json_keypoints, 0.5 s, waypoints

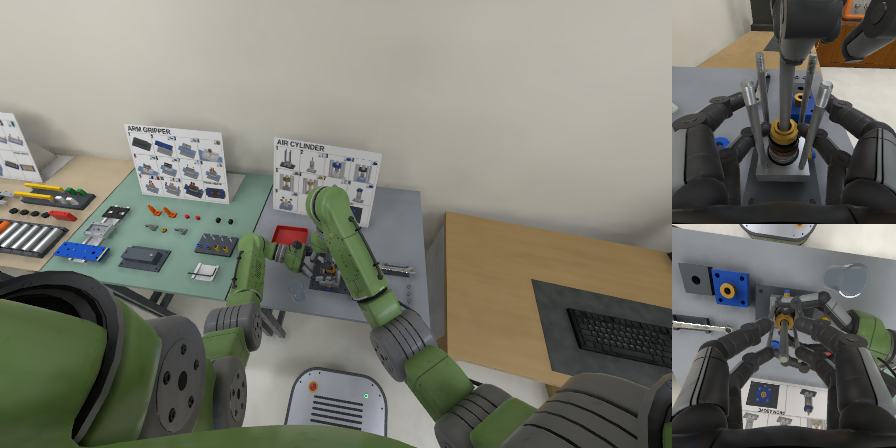R 440 78 183, 0 0 -100, -14 99 0, 21, tips 18 -19 147, 18 18 147, -18 20 147, -18 -20 146. L 459 82 102, 0 -97 -26, -100 0 0, 74, tips 18 45 147, 18 -45 147, -18 -21 147, -18 23 147. Base. Camera 106 12 836, 58 8 -81, 14 -99 0
{"right": {"points": [440.1, 77.8, 303.0, 443.2, 57.5, 183.0, 437.5, 98.2, 183.0], "thumb": [18.3, -18.9, 146.8], "index": [18.4, 18.2, 146.7], "middle": [-18.4, 20.1, 147.0], "ring": [-18.4, -19.7, 145.9]}, "left": {"points": [459.3, 197.6, 133.2, 412.1, 81.7, 102.3, 506.3, 81.7, 102.2], "thumb": [18.4, 45.3, 146.7], "index": [18.4, -44.9, 146.6], "middle": [-18.4, -21.3, 147.1], "ring": [-18.4, 22.5, 147.0]}, "base": [0.0, 0.0, 0.000]}

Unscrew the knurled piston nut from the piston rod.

{"right": {"points": [441.1, 71.9, 303.0, 451.2, 52.8, 183.1, 431.2, 91.0, 183.0], "thumb": [18.3, -19.6, 146.8], "index": [18.4, 19.5, 146.8], "middle": [-18.4, 20.3, 146.9], "ring": [-18.4, -20.0, 147.0]}, "left": {"points": [458.2, 197.8, 133.7, 411.5, 81.6, 102.8, 505.9, 82.1, 102.3], "thumb": [18.4, 45.3, 146.6], "index": [18.4, -45.4, 146.6], "middle": [-18.4, -14.7, 145.2], "ring": [-18.4, 14.0, 144.8]}, "base": [-0.3, -0.3, 0.000]}
